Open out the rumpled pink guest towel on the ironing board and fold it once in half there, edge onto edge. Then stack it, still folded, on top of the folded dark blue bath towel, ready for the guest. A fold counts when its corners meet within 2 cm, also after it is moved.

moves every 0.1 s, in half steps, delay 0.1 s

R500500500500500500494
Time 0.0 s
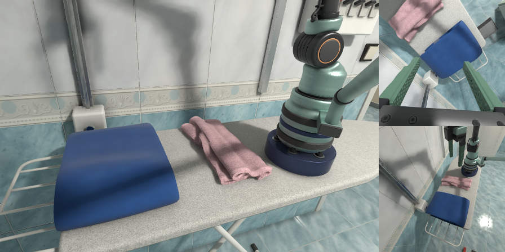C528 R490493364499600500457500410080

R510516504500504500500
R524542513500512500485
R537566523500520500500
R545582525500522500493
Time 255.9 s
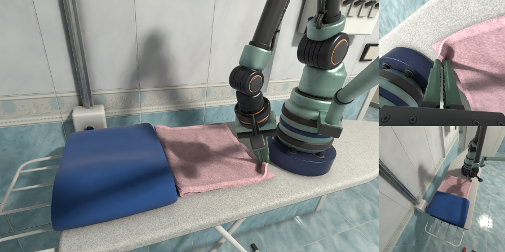C528 R551585363538590522409532527004

R503520503499498501500
R503518503
R503514503500498500500
R501508501
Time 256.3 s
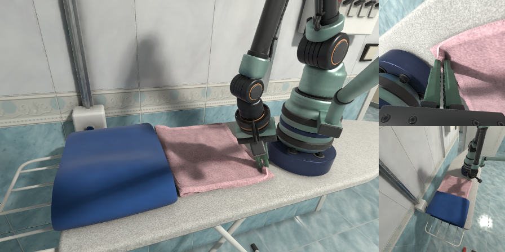C528 R551589363538590522409532526004

hold
R500500500
hold
R500500500500500500515
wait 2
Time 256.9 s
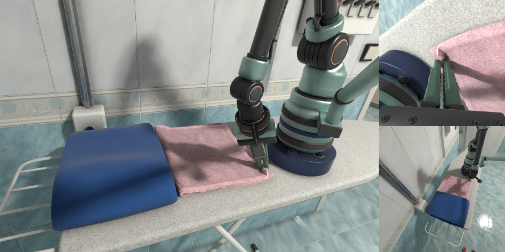C528 R551589363538590522409532526010

hold
hold
hold
R500474500501500496500
R500448500503500494500
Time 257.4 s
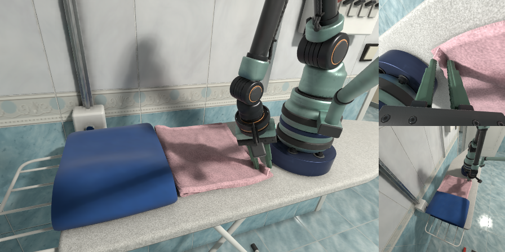C528 R551587363539589523409533526019

R499450501500498494500
R496462507496496496500
R489472514487490496500
R484478521480482494503
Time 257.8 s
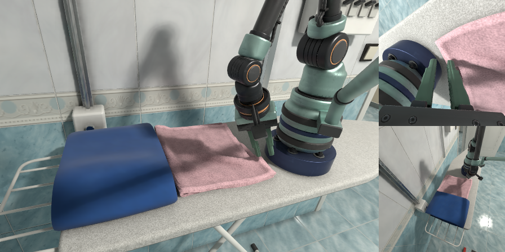C528 R550578365541589520409537521019

R479482527473472493500
R473484533467464496503
R470488538462458499500
R469490542460452503500
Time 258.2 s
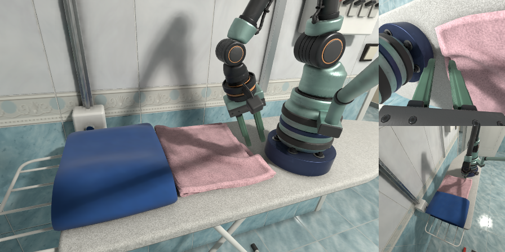C528 R544574373540591509409541488024

R466492543462446507500
R466494543463442511500
R470496544468440513500
R472498542472440514503
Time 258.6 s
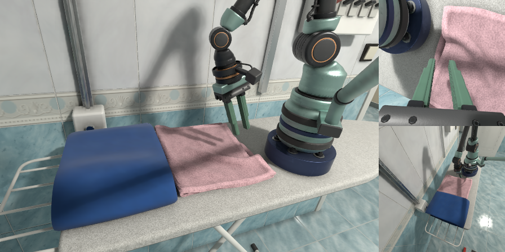C528 R537572384532595498422525443024

R477500540476442516500
R483502537482446516500
R486504537484448516500
R487506538487448516500
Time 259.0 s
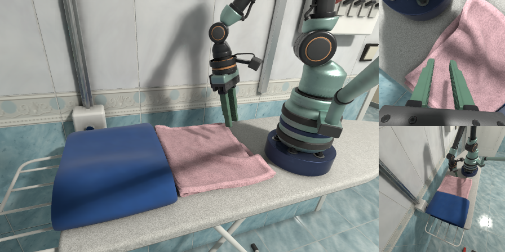C528 R533573394523597494450506414027

R489508542489450517500
R492510545490450516500
R496514547493448516500
R497516548496448516500
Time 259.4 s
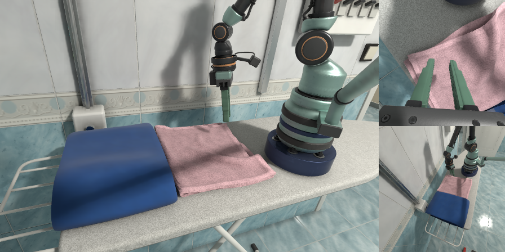C528 R532575405514599493485495401027

R499518550497450514500
R499518550500450514500
R500516542501456513500
R501514533503466508500
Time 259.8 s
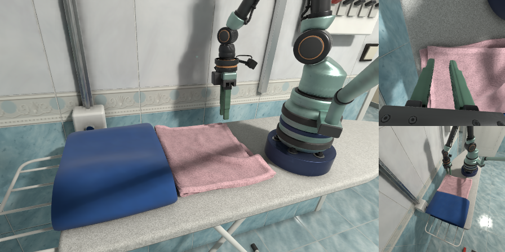C528 R532579416506600496521495402027

R500508517501480504500
hold
hold
R500500500
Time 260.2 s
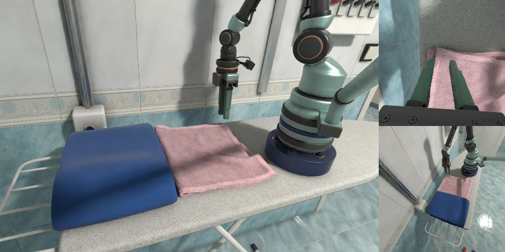C528 R532580418504600497530496405027

R500504500
R500518503501504501500
R501532507503506503500
R501538507503506503500
R500536503
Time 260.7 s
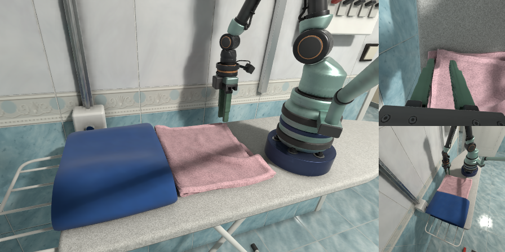C528 R533585419503600498527497404027

R499528501501500501500
R500516500501500501500
R500506500
R500502500
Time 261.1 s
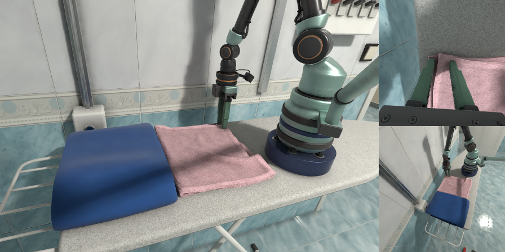C528 R532590420502600499526498404027

hold
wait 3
R500502500
hold
R500502500500500500490
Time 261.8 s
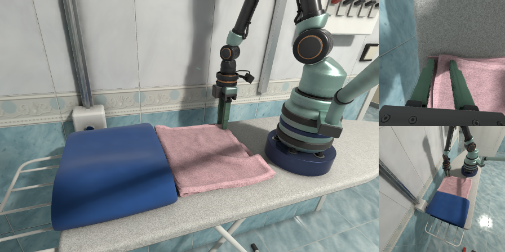C528 R532590420501600499526499404027

R500502500500500500490
R500502500500500500490
R500500500500500500493
R500500500
R500502500
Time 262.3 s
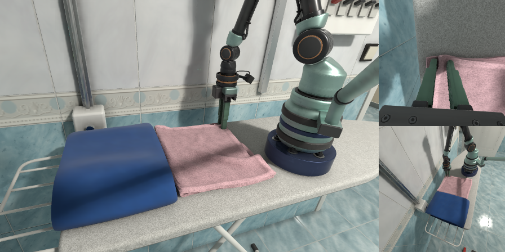C528 R532590420502600499526498404017

hold
R500502500500500500503
R500500500500500500495
R500500500500500500493
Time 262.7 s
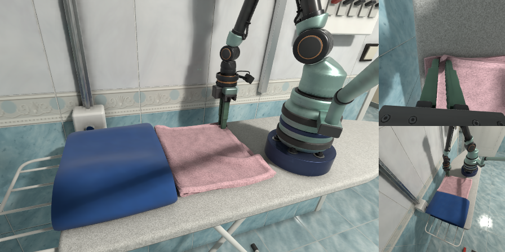C528 R532591420502600499526498404014

R500502500500500500494
hold
hold
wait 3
R497492503501500501500
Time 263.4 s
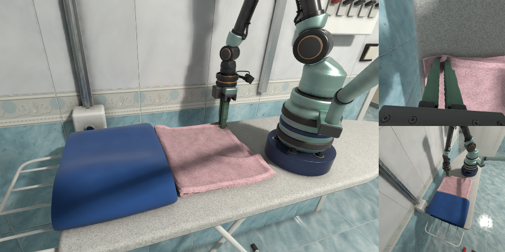C528 R532591420502600499526498404007

R494484506503498503500
R493486507503498503500
R492490509501498501500
R490496510501496501500
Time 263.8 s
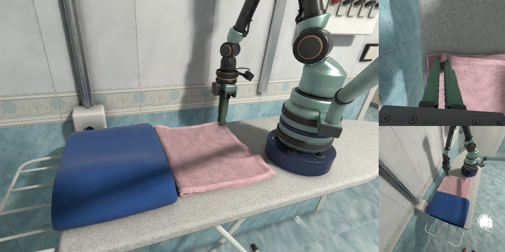C528 R531588421500600500527500404007

R492504509
R493510507500498500500
R496512507
R497508506
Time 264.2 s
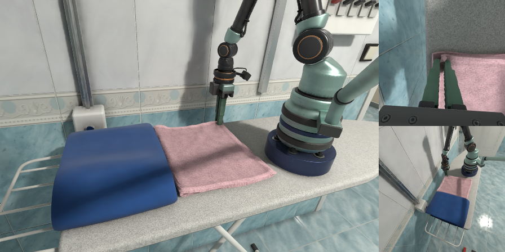C528 R530589423500600500529500404007

hold
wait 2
R500500500500500500515
hold
hold
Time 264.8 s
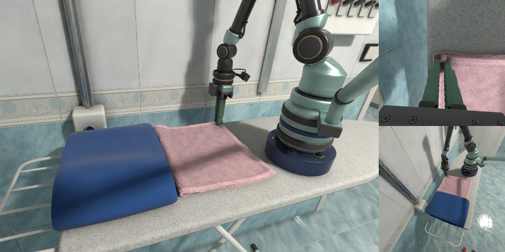C528 R529590423500600500529500404010

hold
hold
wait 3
R501480499
R499458499
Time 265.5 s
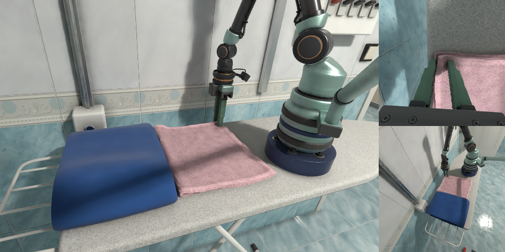C528 R529588423500600500529500404022

R494448497
R486446494500498500506
R462450487500496500500
R436456479500496500511
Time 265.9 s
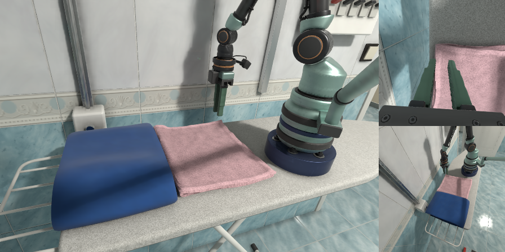C528 R525576421499600501531501405028

R429468475499496499500
R436478476
R462488485500498500500
R487496496
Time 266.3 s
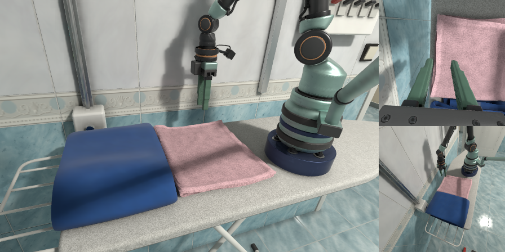C528 R513571416500600500533500406033

hold
hold
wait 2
R494494469500502500500
R489486435
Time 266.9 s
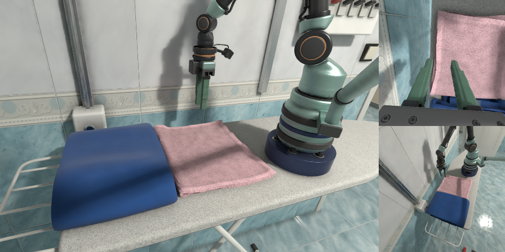C528 R512571416500600500533500405033

R484484411
R481488400
R483492393
R487494394
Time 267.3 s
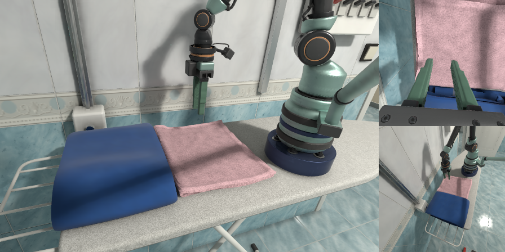C528 R509568396500600500532500405033

R487498394
R487502397500498500500
R491510395
R494520395
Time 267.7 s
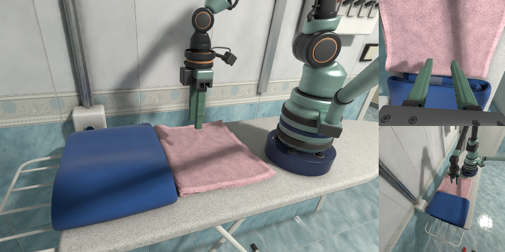C528 R506568373500600500533500406033

R494532398500500500500
R496540400
R498540414
R498534434
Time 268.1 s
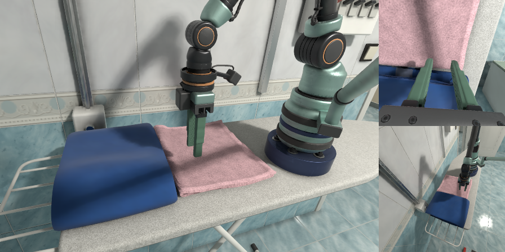C528 R506575351500600500533500406033

R499520465
R500508489
hold
hold
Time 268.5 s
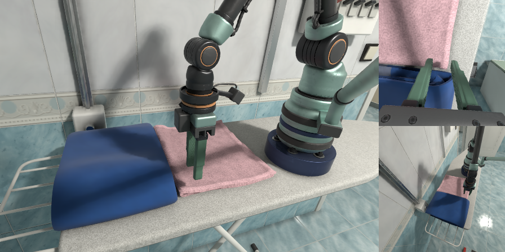C528 R506579344500600500533500406033

R490518493500500500503
R482538487
R484544490
R492542494
